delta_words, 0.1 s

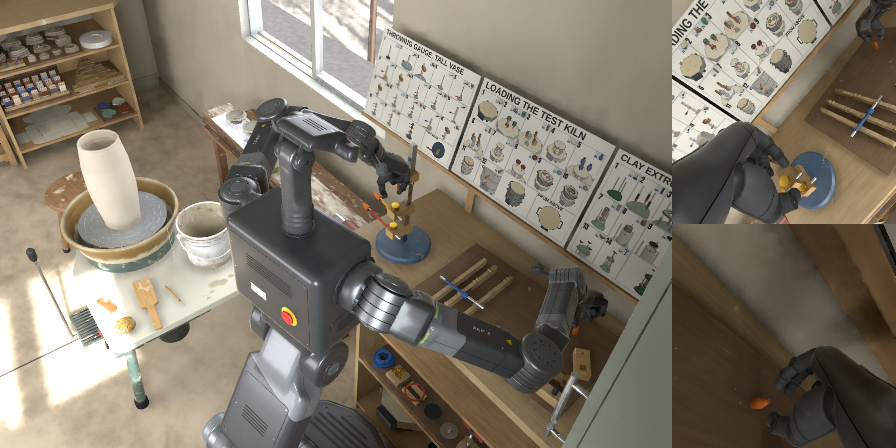R 654 1243 995, 12 98 -17, 81 0 59, 28, tips 15 25 125, 24 68 126, 6 68 125, -10 40 66, -21 39 59. L 151 997 1230, -2 100 4, -93 0 -37, 15, tips 15 -26 124, 15 -69 125, 6 -43 74, -10 -40 66, -21 -39 59. Base. Camera 1315, 0 67 74, 100 0 0

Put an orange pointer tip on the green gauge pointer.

R down 8 away 1 close 1t500500500i500500500m501500500r500500500l501500500 L right 0 open 1t500500500i500500500m500500500r500500500l501500500 B500500500
